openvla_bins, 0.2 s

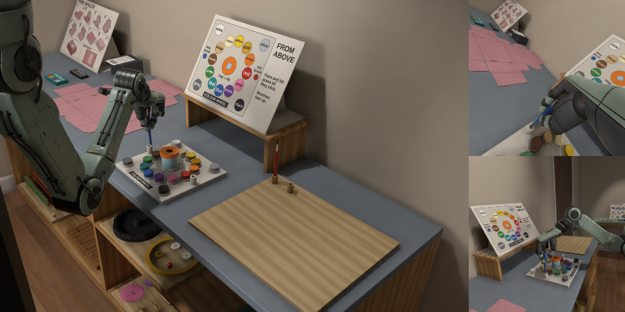R -282 -104 1545, -4 77 63, 29 -60 75, 0, tips 19 45 148, 31 66 150, 8 59 148, -14 51 67. Base. Camera 831, 2 -86 -51

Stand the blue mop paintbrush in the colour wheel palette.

128 133 131 129 129 127 0 128 128 128 128 128 128 128 128 128 128 128 128 128 128 128
